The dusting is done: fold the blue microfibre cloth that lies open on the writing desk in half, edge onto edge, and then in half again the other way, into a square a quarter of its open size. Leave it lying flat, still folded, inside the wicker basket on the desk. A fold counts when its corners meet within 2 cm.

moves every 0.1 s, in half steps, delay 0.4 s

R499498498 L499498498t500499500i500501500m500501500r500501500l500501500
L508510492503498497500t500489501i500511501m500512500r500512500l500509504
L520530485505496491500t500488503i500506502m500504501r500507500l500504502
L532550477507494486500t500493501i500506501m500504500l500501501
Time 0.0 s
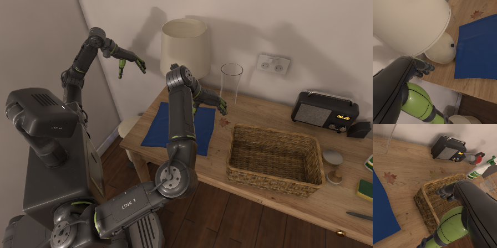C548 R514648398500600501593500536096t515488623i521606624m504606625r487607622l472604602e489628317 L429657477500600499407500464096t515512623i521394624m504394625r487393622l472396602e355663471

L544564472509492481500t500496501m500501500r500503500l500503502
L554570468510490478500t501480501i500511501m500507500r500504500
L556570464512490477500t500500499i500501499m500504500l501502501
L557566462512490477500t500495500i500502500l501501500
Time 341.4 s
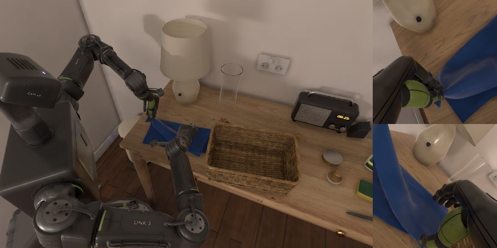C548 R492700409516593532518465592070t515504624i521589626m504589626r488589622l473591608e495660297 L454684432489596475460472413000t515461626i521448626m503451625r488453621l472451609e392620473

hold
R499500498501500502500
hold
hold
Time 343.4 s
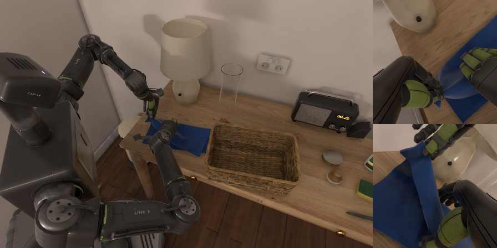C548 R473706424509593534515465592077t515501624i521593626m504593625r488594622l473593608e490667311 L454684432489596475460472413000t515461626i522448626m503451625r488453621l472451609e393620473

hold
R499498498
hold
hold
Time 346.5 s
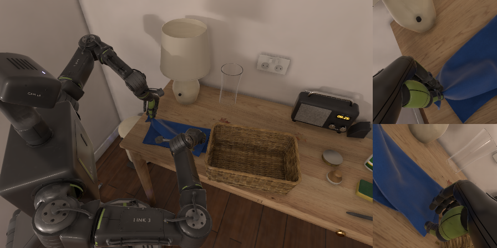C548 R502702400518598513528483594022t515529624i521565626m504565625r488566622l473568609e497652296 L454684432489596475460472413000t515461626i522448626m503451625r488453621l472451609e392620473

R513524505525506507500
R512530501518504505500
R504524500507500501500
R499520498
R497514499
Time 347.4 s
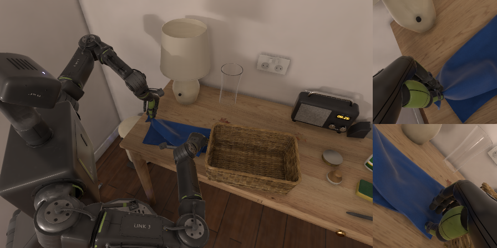C548 R504709402515596524531473591022t515529624i521565626m504565625r488566622l473568609e495660293 L454684432489596475460472413000t515461626i522448626m503451625r488453621l472451609e392620473

R499500498t500499500
R499502498
hold
hold
R493502490
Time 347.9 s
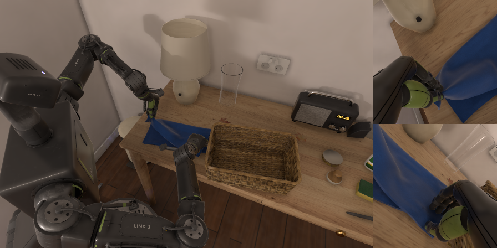C548 R504711402515596524531473591021t515529624i521565626m504565625r488566622l473568609e495661293 L454684432489596475460472413000t515461626i522448626m503451625r488453621l472451609e392620473

R486502484t500498500
R480500478
R476500476
R480500478t501496501
R484500483
R491500489
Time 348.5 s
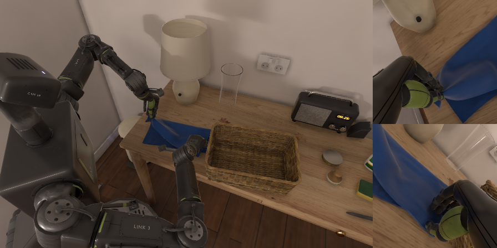C548 R502711399516596524531473591020t515530624i521565626m504565625r488566622l473568609e494662290 L454684432489596475460472413000t515461626i522448626m503451625r488453621l472451609e392620473

Rt501496501
hold
hold
R499502498495500504500
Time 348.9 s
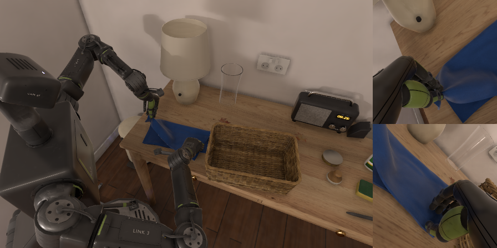C548 R498711396516596524531473591021t515529624i521565626m504565625r488566622l473568609e494663287 L454684432489596475460472413000t515461626i522448626m503451625r488453621l472451609e392620473

R500502500489500509500
R500502500483500512500t500495502
R500504500481500513500
R500504500481500513500
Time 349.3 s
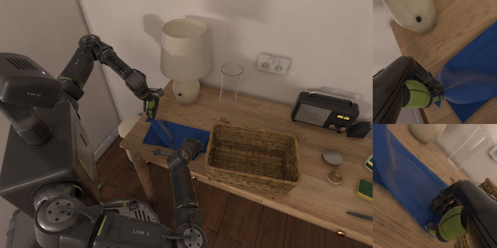C548 R498711396514596522531474591021t515529624i521565626m504565625r488566622l473568609e494662288 L454684432489596475460472413000t515461626i522448626m503451625r488453621l472451609e392620473

R500504500483502512500
R499504498486502508500t501494501
R499504498488500507500
Rt501495500
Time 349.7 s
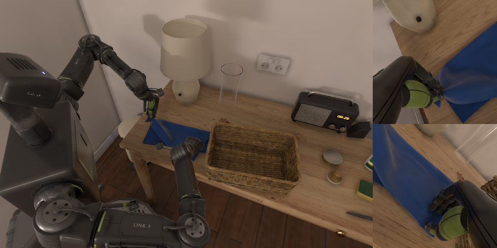C548 R499711396505600508533491594021t515529625i521565626m504565625r488566622l473568609e496655294 L454684432489596475460472413000t515461626i522448626m503451625r488453621l472451609e392620473

hold
hold
Ri501500499
Rt500506499i500494499m500495500r500494500l500495500
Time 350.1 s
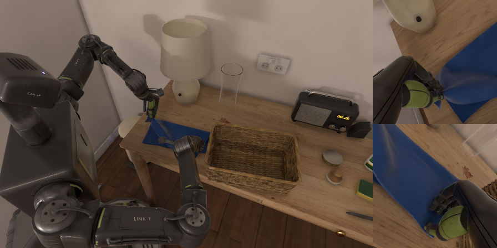C548 R499711397501600502534498594024t515526625i521565626m504565625r488566622l473568609e497653297 L454684432489596475460472413000t515461626i522448626m503451625r488453621l472451609e393620473

Rt500507499i500495500
Rt499507499i500497500m500495500r500494499l500494500
Rt500505500i500496500m500495500r500494499l500494500
Rt500504500i500495500m500495500r500494500l500494500
Rt500504500m500495500l500494500
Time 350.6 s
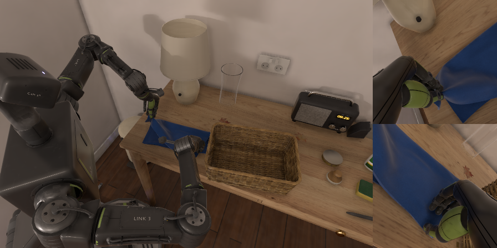C548 R499712396500600502534498594017t515530624i521561625m504561625r488561622l473563609e497653297 L454684432489596475460472413000t515461626i522448626m503451625r488453621l472451609e393620473

Rt500505500i500495500m500495500r500495500l500494500
Rt500505500i500495500m500495500r500494500l500494500
Rt500506500i500494500m500494500l500494500
Rt500506500i500494500m500494500r500495500
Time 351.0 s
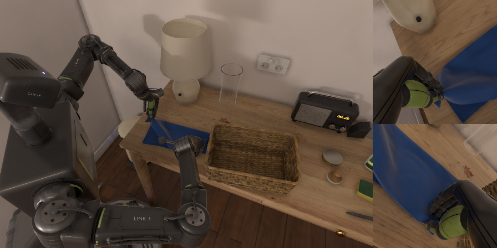C548 R499712396500600502534498594009t515533624i521558625m504556625r488555622l473557610e497653297 L454684432489596475460472413000t515461626i522448626m503451625r488453621l472451609e393620473

Rt500507499i500493498m500494499
Rt500511497m500496498
Rt502528489i498485494m501491495
Rt505541479i497478490m501488493
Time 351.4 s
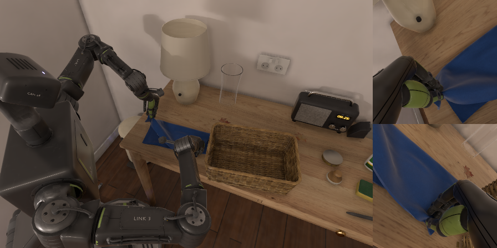C548 R499711396500600502534498594002t515536626i521554626m504552627r488549622l472550610e497653297 L454684432489596475460472413000t515461626i522448626m503451625r488453621l472451609e392620473

Rt506545474i498475487m501486492
Ri499475487
Ri497474487
hold
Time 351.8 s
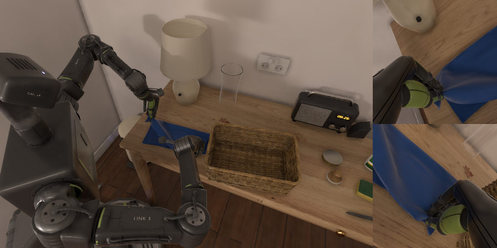C548 R498711396500600502534498594000t515538625i521552626m502550626r488547622l473549610e497653297 L454684432489596475460472413000t515461626i522448626m503451625r488453621l472451609e392620473

Rt505543475
hold
R499496498
R499488498m500486493 L497496497
R499474498500502500500 L497496497502500499500
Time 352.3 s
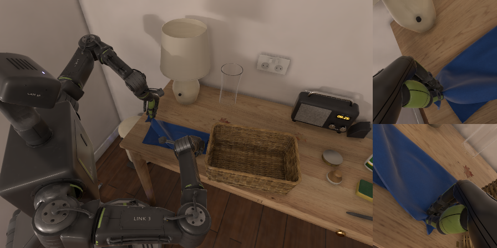C548 R499712396500600502534498594000t516539625i522552626m506550626r488547622l473549610e497653297 L454684432489596475460472413000t515461626i522448626m503451625r488453621l472451609e393620473

R500462500498504501500 L497494497
R501450502498504501500t505543475 L494494496502500499500
R499444503498504501500i496473487 L492492497502500499500
R501438502496502502500 L492486497
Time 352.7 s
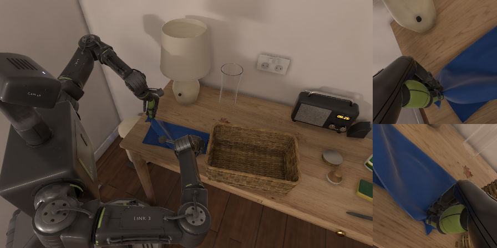C548 R499709396500600501534499594000t516539625i522552626m503549626r488547622l473549610e497651297 L454684432489596475460473413000t515461626i522448626m503451625r488453621l472451609e392620473

R501436502495500504500t505543475 L490480498502500499500
R502436504493500505500t505544475 L488474497
R502436504493500505500 L488468497
R502434505493500505500 L488464497502502499500
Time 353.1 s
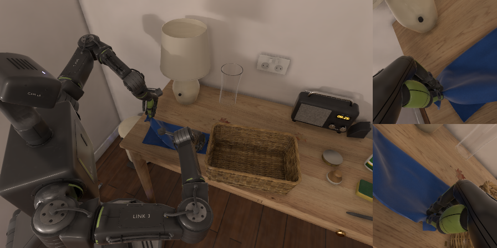C548 R499698397499600499537501593000t516540625i522551626m502548626r488547622l473549610e498645299 L453682432489597476460474412000t515461626i522448626m503451625r488453621l472451609e391619473

R502436504493500505500 L488460497
R502436504493500503500 L487456495
R502436504493500503500 L487454495
R502436505493500505500 L487454495
